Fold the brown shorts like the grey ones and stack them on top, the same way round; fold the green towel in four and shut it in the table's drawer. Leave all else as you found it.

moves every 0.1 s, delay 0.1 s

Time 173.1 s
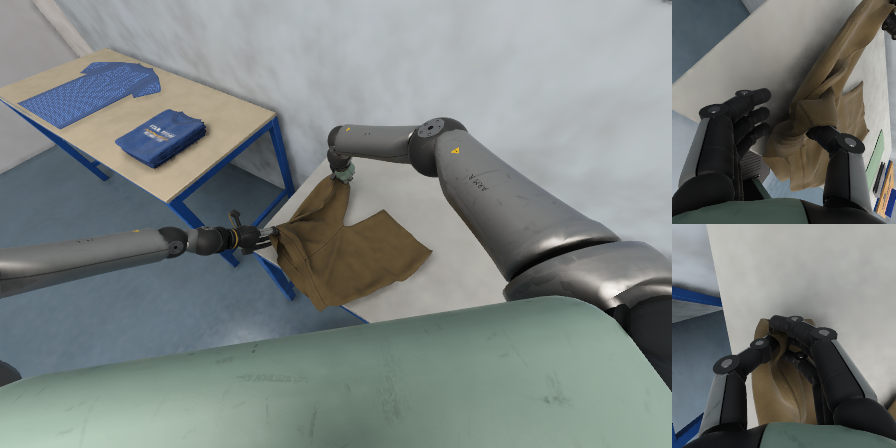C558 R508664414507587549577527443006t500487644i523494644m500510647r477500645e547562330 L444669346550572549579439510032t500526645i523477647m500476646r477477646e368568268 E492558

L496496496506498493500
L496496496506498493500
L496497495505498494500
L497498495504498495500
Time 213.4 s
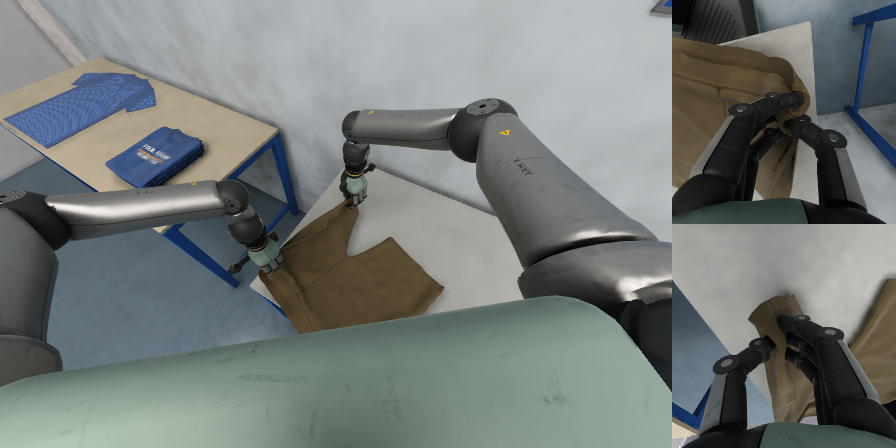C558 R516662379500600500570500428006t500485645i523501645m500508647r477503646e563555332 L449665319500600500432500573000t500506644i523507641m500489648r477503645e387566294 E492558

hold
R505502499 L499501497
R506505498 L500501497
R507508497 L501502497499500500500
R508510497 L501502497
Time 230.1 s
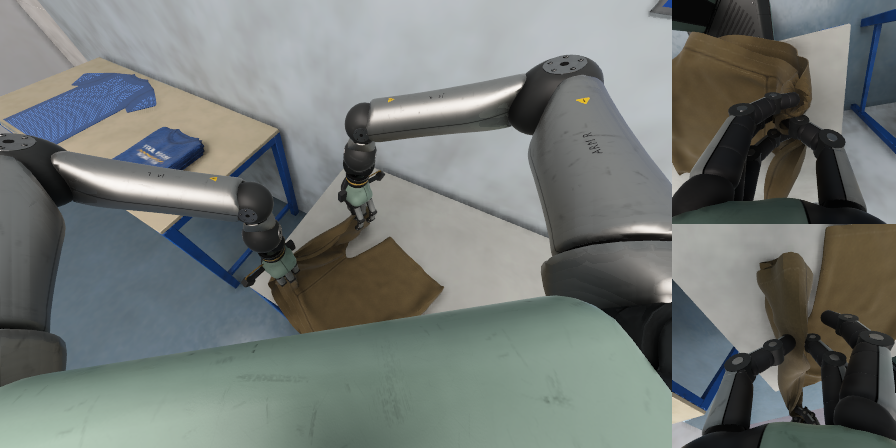C558 R516642352499600500560500420000t500504637i523549647m500517650r477549647e580540330 L465653306500600500432500573000t500503643i523507641m500487648r477508642e399550306 E492558

R508492491500501500500 L506495493500501500500
R508490491500502499500 L507494493
R509490490e508488497 L508494493500501500500i500502499
R509490489500501500500e508483496 L508494492500502500500
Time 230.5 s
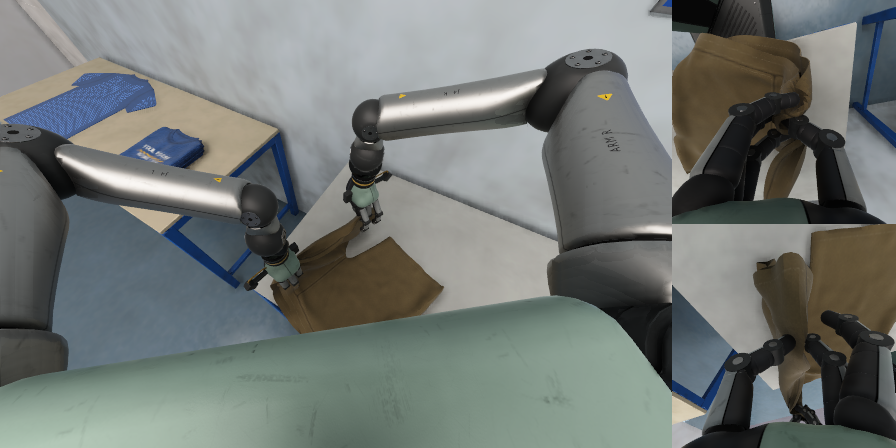C558 R519638348500600500559500419000t500504637i523549647m500517650r477549647e584536328 L468650303500600500433500574000t500503643i523507641m500487649r477509642e402548307 E492558

R510490489500502500500e508487496 L508495492
R509490490 L507495492
R509491491500501500500 L507495493500501500500
R508492492 L506495494e508496503
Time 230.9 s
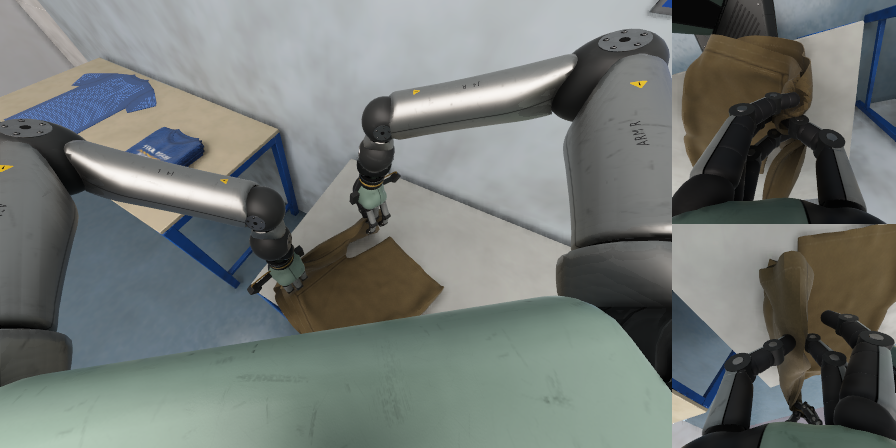C558 R523634344500600500557500418000t500504637i523549647m500517650r477549647e588532327 L471649301500600500435500576000t500503643i523507640m500487649r477509642e405548309 E492558

R507492492500501500500 L506496494500501500500e509490505
R505493493 L505496494e509489504
R505495494500501499500 L504497495e507492503
R503496496 Le503496501
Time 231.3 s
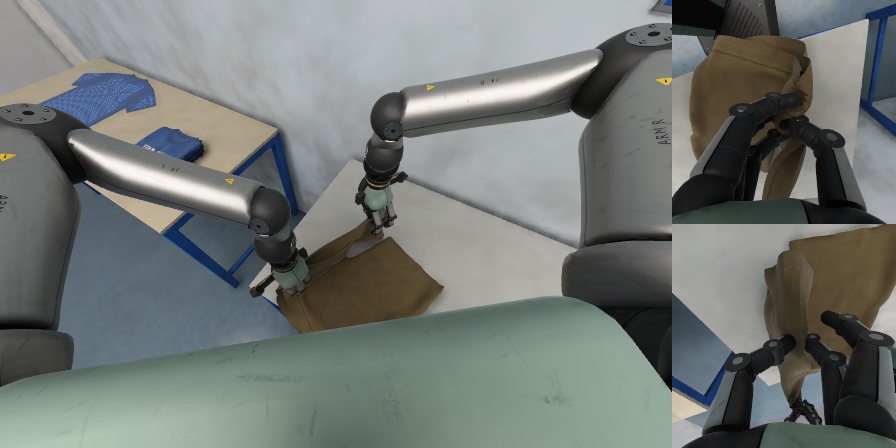C558 R526632341500600500556500417000t500504637i523549647m500517650r477549647e591531325 L473647299500600500435500576000t500503643i523507640m500487649r477509642e409544311 E492558

L500499499
R499499499
hold
hold
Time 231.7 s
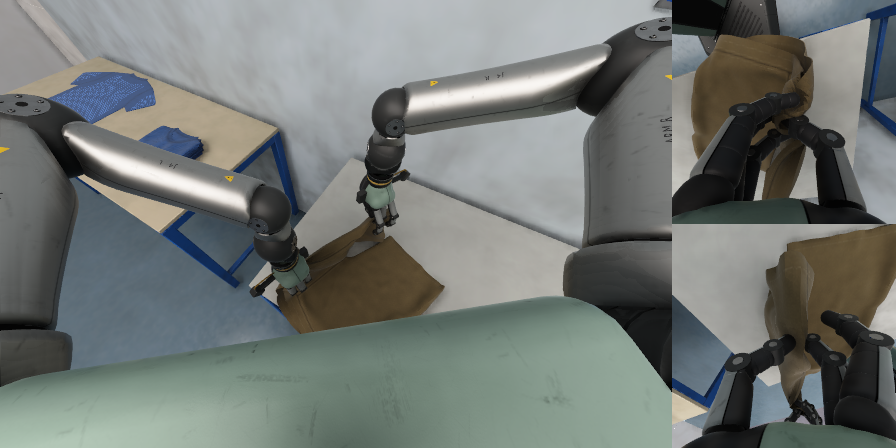C558 R526630341501600500556500417000t500504637i523549647m500517650r477549647e592529325 L474646299500600500435500576000t500503643i523507640m500487649r477509642e409542311 E492558

hold
hold
R499499498
hold
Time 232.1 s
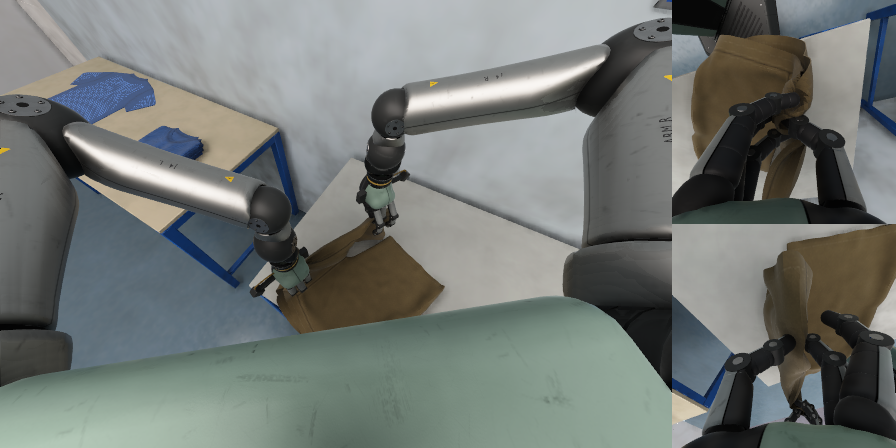C558 R526630341501600500556500417000t500504637i523549647m500517650r477549647e591529325 L474646299500600500435500576000t500503643i523507640m500487649r477509642e409542311 E492558

R499499499
hold
hold
hold
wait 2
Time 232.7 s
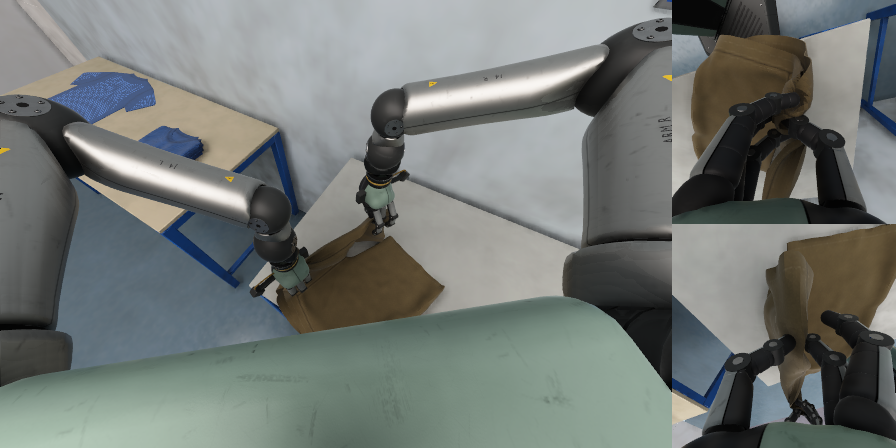C558 R526630341501600500556500417000t500504637i523549647m500517650r477549647e591529325 L474646299500600500435500576000t500503643i523507640m500487649r477509642e409542311 E492558

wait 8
R500499500 L499499500
R499499501 L499499501 B498500500
R498499502 L499499503 B496500499
R498499503 L498499503501500500500 B494500499
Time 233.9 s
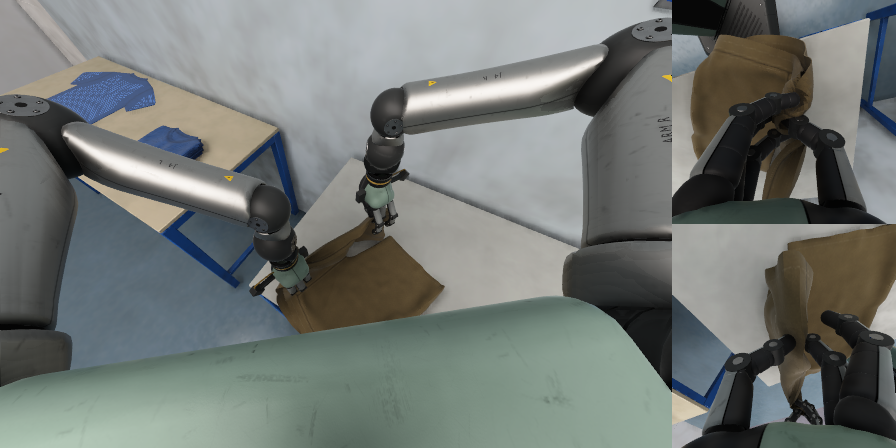C558 R526630342501600500556500417000t500504637i523549647m500517650r477549647e591529325 L473646299500600500435500576000t500503643i523507640m500487649r477509642e409542310 E492558

R498499505 L498499504 B493500499
R497499507 L498499506 B492499499
R497499509 L497499509 B490499499
R497499510 L497499510 B489499499
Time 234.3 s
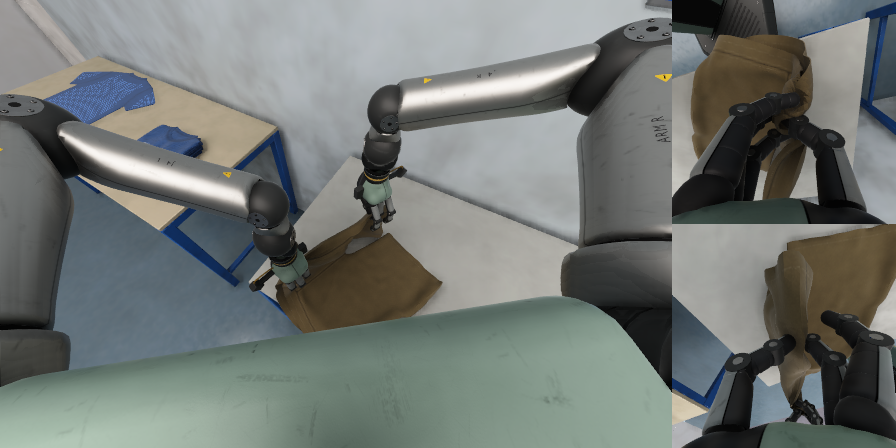C558 R525630346501600500556500417000t500504637i523549647m500517650r477549647e589530326 L472646303500600501435500576000t500503643i523507640m500487649r477509642e408541310 E492558

R496499510500499500500 L497499510 B488500499
R496498511 L496499511500499500500 B487500498
R495499513 L495499512 B485499498
R495499513 L496499512 B485499498
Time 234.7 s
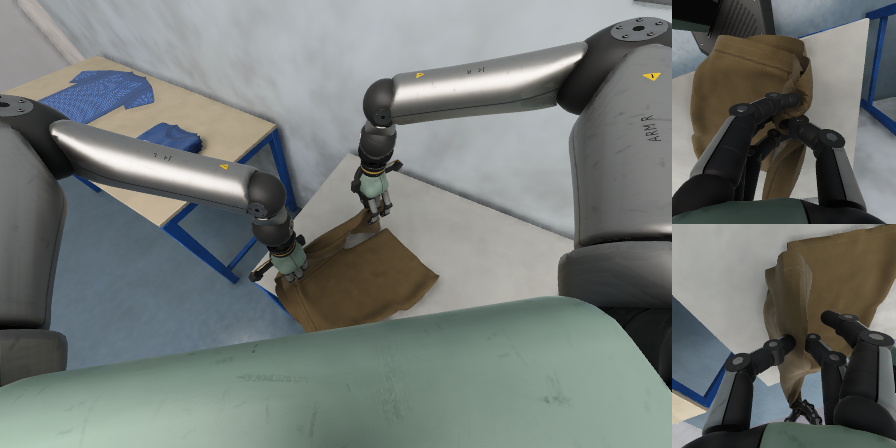C558 R523630351501600500556500417000t500504637i523549647m500517650r477549647e586530327 L471646308500600500435500576000t500503643i523507640m500487649r477509642e406541309 E492558

R496499513 L497499513 B485499498
R496499514 L496499515 B484499498
R495499515 L495499514501499500500 B484499498
R495499515500499500500 L495499514 B484500498
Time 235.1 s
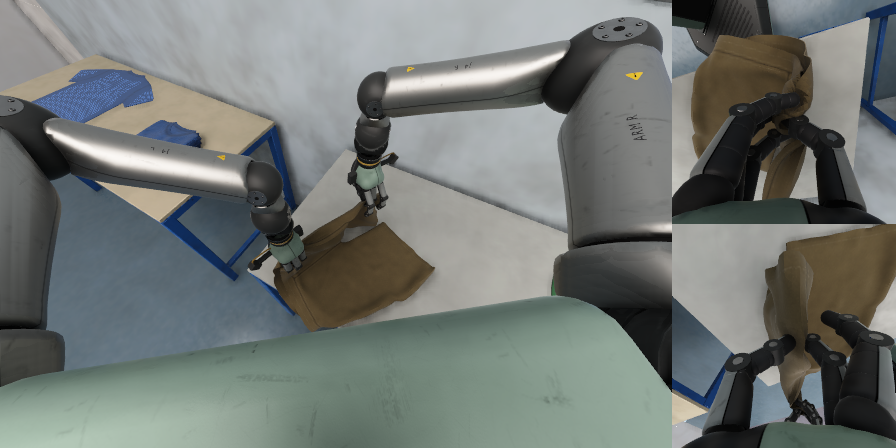C558 R521630358501600500556500417000t500504637i523549647m500517650r477549647e582530328 L469646315500600500434500575000t500503643i523507640m500487649r477509642e404540308 E492558

R495499514 L495499514 B484500498
R494499513 L495499513 B484499498
R495498514 L496499514e500497500 B484499498
R496498514501499501500 L497499513500499500500e500498500 B485499498
